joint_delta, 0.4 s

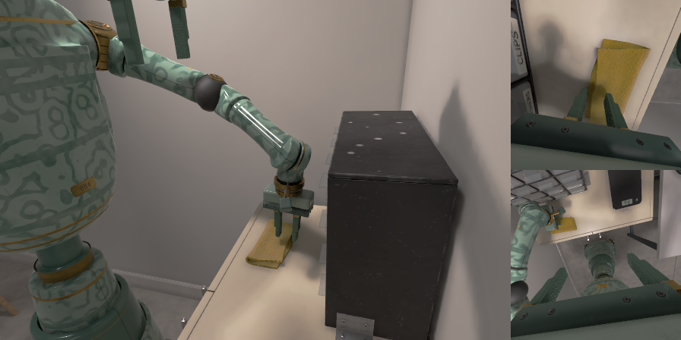R joints 122 15 -92 91 -101 116 -143, 411 -24 473, 0 0 -100, 0 -100 0, 110. L joints 68 17 -91 48 103 -84 -38, 535 184 37, -8 2 -100, -99 10 8, 32. Torso joints 420. Camera 685 -427 474, -31 87 -38, 95 31 -8

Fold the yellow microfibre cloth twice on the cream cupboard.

R499501500501500499500500 L534540459627467528731500
